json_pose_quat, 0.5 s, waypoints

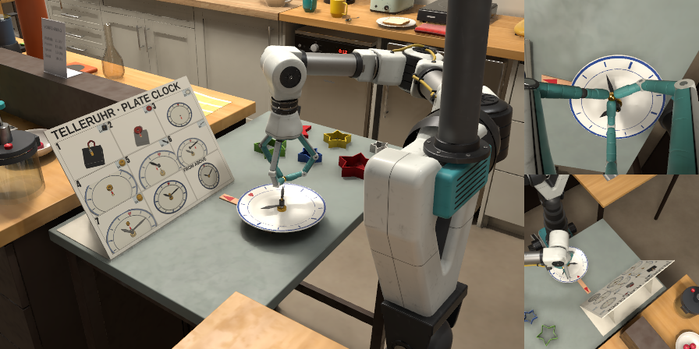R 460 -175 61, 1 0 -100, -99 16 -1, 9, tips 0 -11 166, 10 5 167, -10 5 167. Camera -254 684 728, 59 -64 -49, -74 -67 -1
{"arm": {"position": [0.460, -0.175, 0.061], "rotation": [0.001, -0.647, 0.762, -0.003], "gripper": 0.009, "thumb": [0.000, -0.011, 0.166], "index": [0.010, 0.005, 0.167], "middle": [-0.010, 0.005, 0.167]}}

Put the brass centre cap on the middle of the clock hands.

{"arm": {"position": [0.433, -0.137, 0.044], "rotation": [0.000, -0.647, 0.762, 0.001], "gripper": 0.000, "thumb": [0.000, -0.009, 0.165], "index": [0.006, 0.003, 0.165], "middle": [-0.005, 0.003, 0.165]}}
